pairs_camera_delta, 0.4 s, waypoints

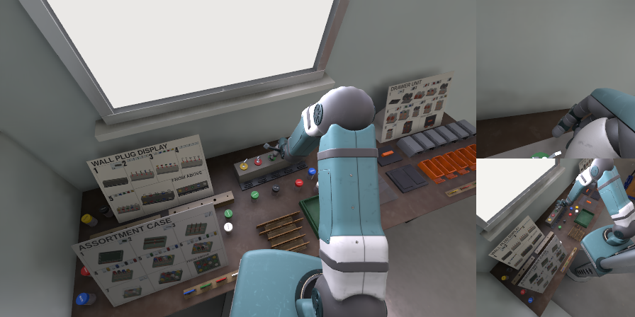R 163 -26 980, -33 41 85, 44 -73 52, 34, tips 15 13 125, 15 81 125, 6 44 74. Base. Camera 910, 0 -58 -82

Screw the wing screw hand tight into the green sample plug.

position x=+1 y=-9 z=-16 rotation rx=-10.0 ry=+0.2 rz=-17.9 grip=-1 thumb thumb_x=+0 thumb_y=+0 thumb_z=+0 index index_x=+0 index_y=+0 index_z=+0 middle middle_x=+0 middle_y=+0 middle_z=+0 | base forward=+0 left=+0 turn_left=+0.0
